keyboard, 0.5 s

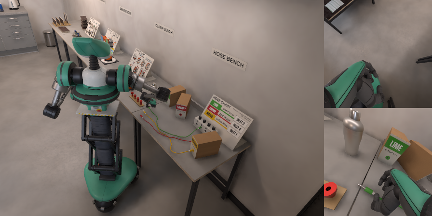R -41 1224 1686, -10 98 18, 87 0 49, 13, tips 17 27 106, 18 67 108, 6 44 74, -10 40 66, -21 39 60. L -693 1122 1637, 48 78 40, 81 -57 15, 14, tips 17 -27 107, 17 -67 108, 7 -44 74, -10 -40 66, -22 -39 59. Base. Camera 1259, 3 59 81, 100 -6 0

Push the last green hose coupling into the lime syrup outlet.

R> f1 L> x1
